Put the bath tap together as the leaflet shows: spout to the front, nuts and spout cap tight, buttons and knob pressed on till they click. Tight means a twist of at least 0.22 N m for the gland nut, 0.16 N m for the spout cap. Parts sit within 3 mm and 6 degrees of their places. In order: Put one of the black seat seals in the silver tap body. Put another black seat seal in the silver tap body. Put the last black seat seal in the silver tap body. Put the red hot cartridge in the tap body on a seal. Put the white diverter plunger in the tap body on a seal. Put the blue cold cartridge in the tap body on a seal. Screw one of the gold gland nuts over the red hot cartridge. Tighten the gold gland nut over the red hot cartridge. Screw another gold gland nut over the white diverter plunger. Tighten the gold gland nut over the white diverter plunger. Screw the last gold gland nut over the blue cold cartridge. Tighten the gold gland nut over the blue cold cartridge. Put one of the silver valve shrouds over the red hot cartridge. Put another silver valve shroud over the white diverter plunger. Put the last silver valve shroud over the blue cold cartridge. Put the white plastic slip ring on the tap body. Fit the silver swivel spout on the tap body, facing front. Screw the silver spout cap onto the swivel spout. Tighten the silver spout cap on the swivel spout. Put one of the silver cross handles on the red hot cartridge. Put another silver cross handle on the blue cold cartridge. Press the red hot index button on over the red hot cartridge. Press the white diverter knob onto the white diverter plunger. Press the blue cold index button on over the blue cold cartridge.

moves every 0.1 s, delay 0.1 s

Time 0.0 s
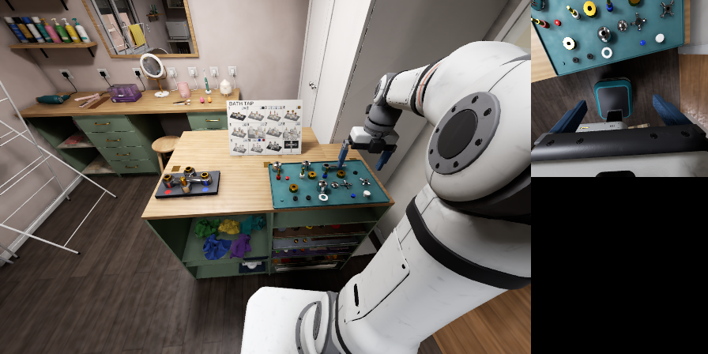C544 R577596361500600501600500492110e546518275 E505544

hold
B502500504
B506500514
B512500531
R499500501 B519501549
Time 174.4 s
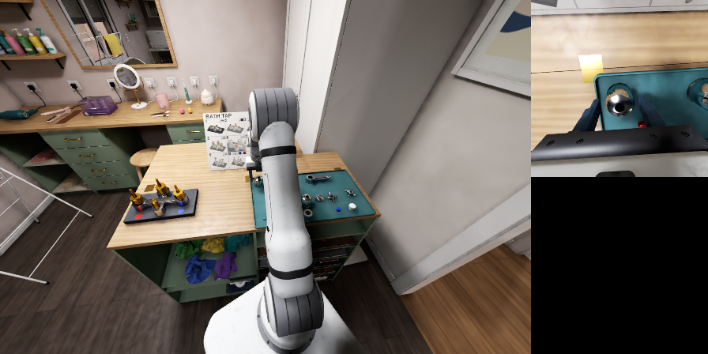C542 R494658416500600500599500516062e505542344 E469543

hold
hold
R501499500500500500476
hold
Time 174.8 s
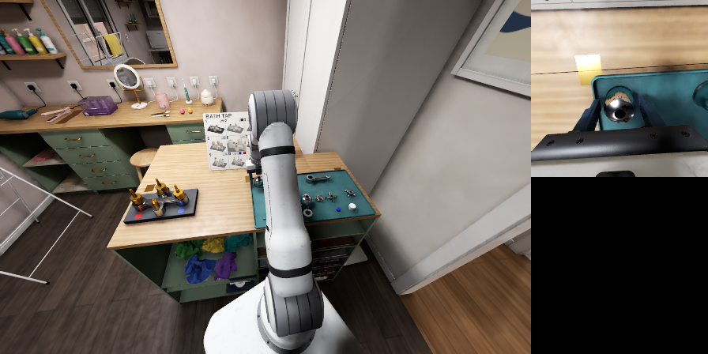C542 R494660416500600500599500516062e505543345 E469543

R500500500
hold
hold
hold
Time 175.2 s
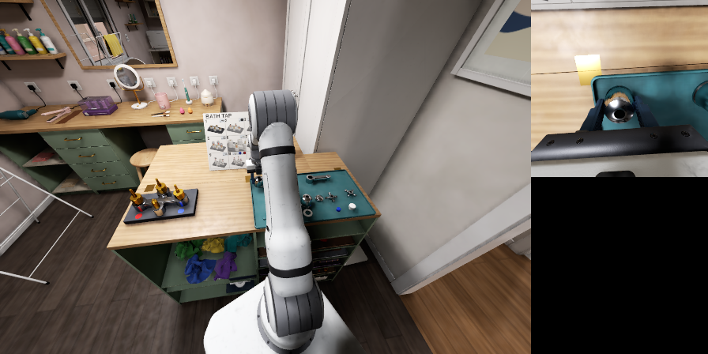C542 R494660416500600500599500516048e505543345 E469543

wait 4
R500501500
hold
hold
R500486500
R499470500
R494456497
R486453495
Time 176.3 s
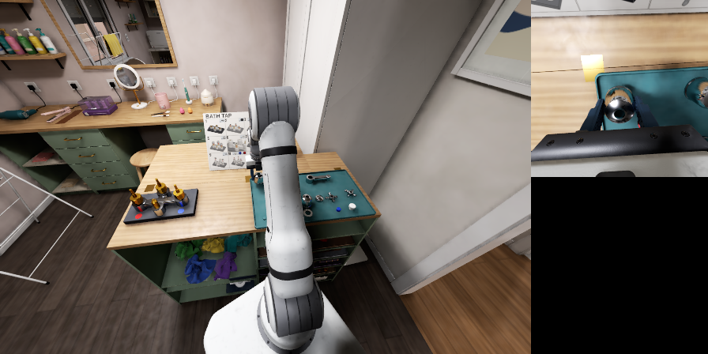C542 R492649415500600500599500516048e506538339 E469543

R472461491
R459474487
R451483485
R449487484500500500500
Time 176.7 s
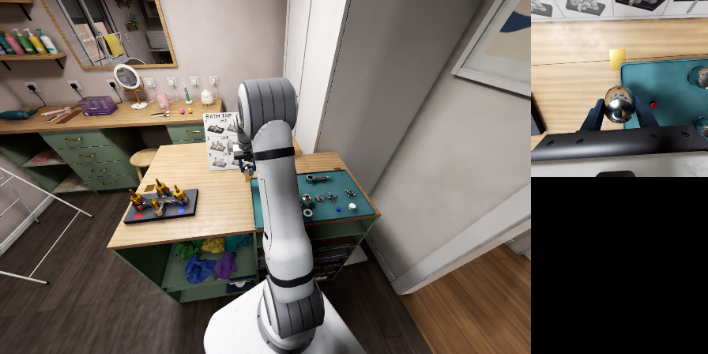C542 R476636410500600500599500516048e500534331 E469543

R449490484
R449490484
R449490484
R449490484
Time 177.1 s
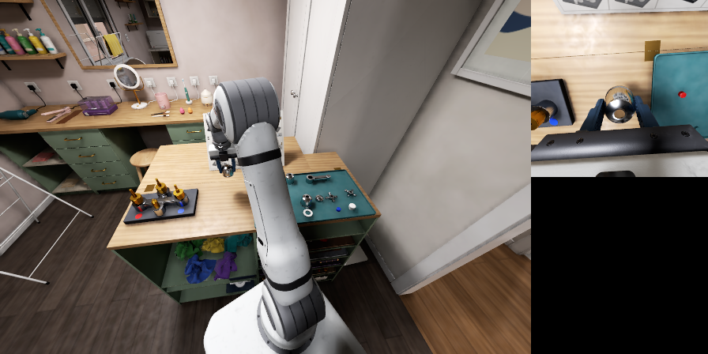C542 R454631403500600500599500516048e492534328 E469543

R449490483
R448490484
R448490484
R449490484
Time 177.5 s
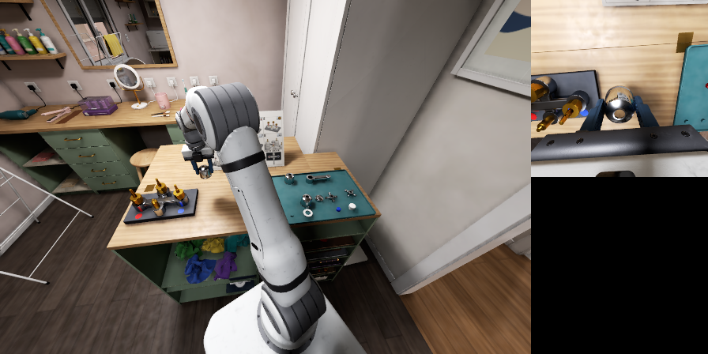C542 R434628397500600500599500516048e485535326 E469543

R449490484
R449490484
R448490483500500500500
R448489483
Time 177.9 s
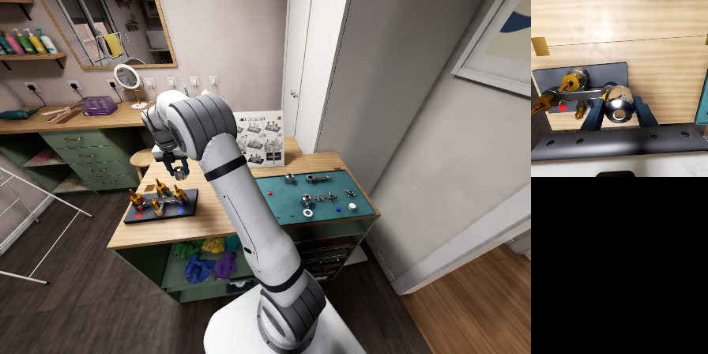C542 R409623389500600500599500516048e471541325 E469543

R449490484
R449490484
R449490484
R449491484
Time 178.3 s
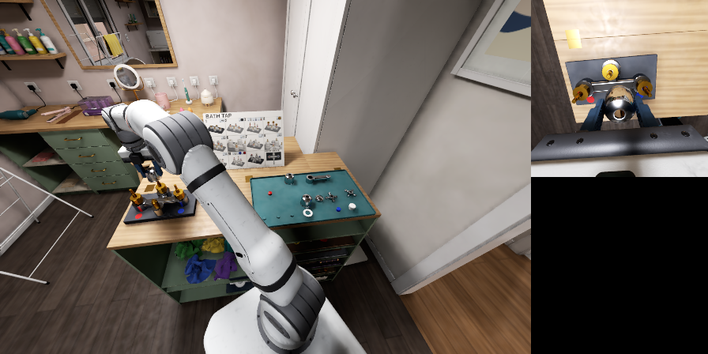C542 R389619382501600500599499515048e462547324 E469543

R453494486
R459499487
R471509491
R483517494
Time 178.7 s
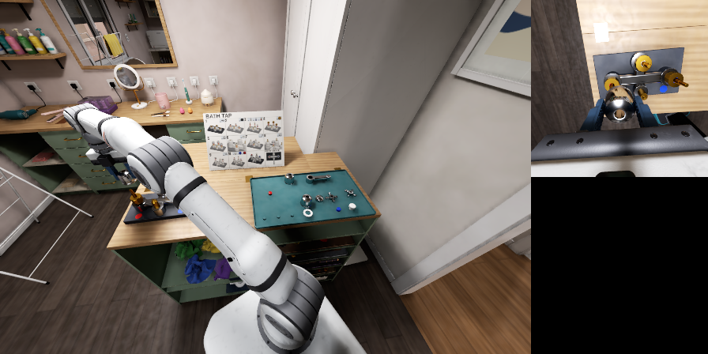C542 R370617376500600499599500516048e448560325 E469543

R493516498
R498510499
R500505500
R501502500501500500500
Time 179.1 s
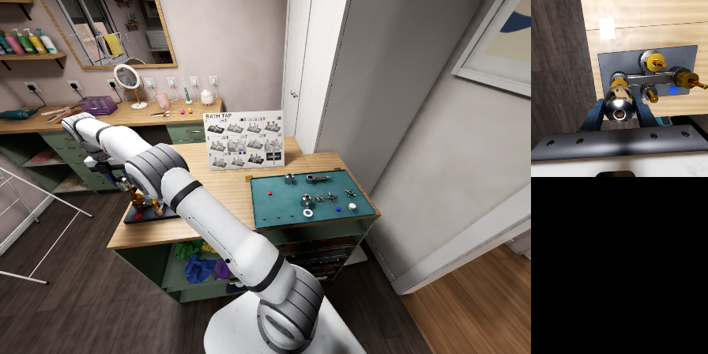C542 R366623376500600499599500516048e445565325 E469543

R501500500
hold
hold
hold
R500513500
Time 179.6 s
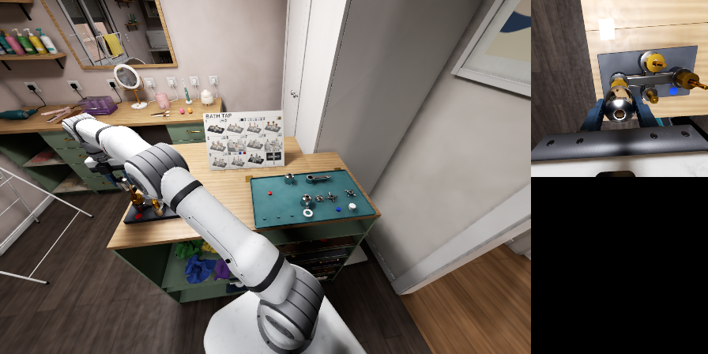C542 R367624376500600500599500516048e445564325 E469543

R500526500
R500532500
R501529500
R501522499
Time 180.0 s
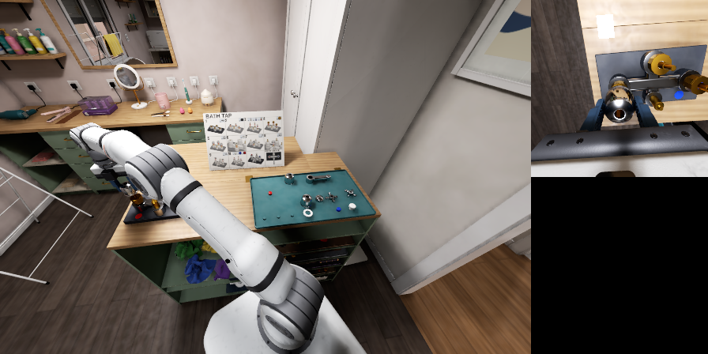C542 R367633376500600500599500516048e444565325 E469543

R500514500
R500506500
hold
hold
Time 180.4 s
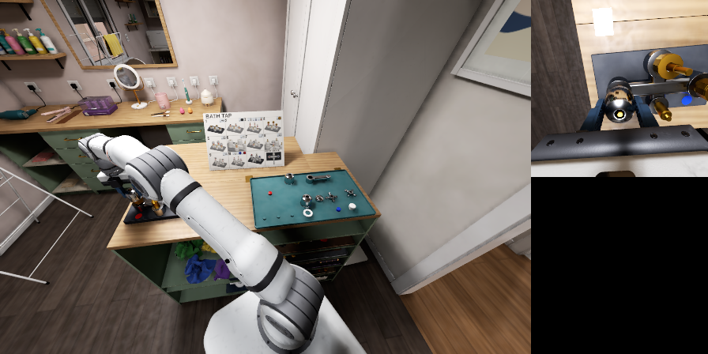C542 R367640376500600500599500516048e444566326 E469543

hold
R500500500
R500505499
R500513499
R500517500
